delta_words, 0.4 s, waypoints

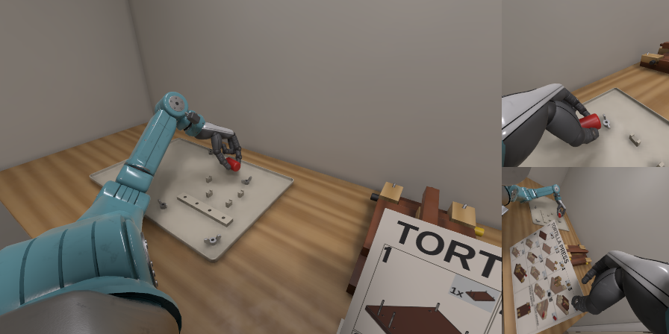R 360 25 -113, 0 100 0, 0 0 100, 17, tips 15 24 124, 15 69 125, 7 44 74. L -52 347 597, 37 86 -35, -68 0 -73, 13, tips 15 -26 124, 16 -64 126, 6 -45 63. Base. Head 60 31. Camera 409, 0 52 86, 100 0 0

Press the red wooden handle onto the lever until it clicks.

R right 0 open 1t500500500i500500500m500500500 L right 137 up 47 near 38 close 13t502483495i502517495m500500500 B500500500
